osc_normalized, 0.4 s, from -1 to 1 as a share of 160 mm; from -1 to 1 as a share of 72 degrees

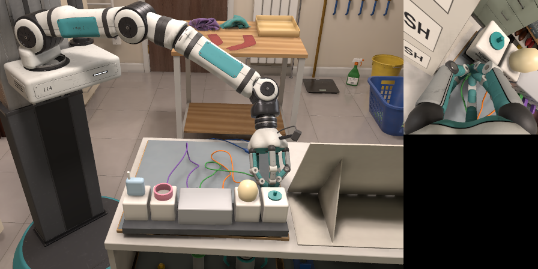R 832 240 915, 52 -42 -75, -77 -60 -21, 6, tips 0 -10 144, 9 -3 144, 5 8 143, -5 14 145, -12 -7 145. Base. Camera 1299 -414 1560, -64 56 -53, 67 75 0

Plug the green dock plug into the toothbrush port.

[0.012, -0.025, -0.006, -0.001, 0.001, -0.028, 1.00, 0.000, 0.000, 0.000, 0.000, 0.000, 0.000, 0.000, 0.000, 0.000, 0.000, 0.000, 0.000, 0.000, 0.000, 0.000, 0.000, 0.000, 0.000]
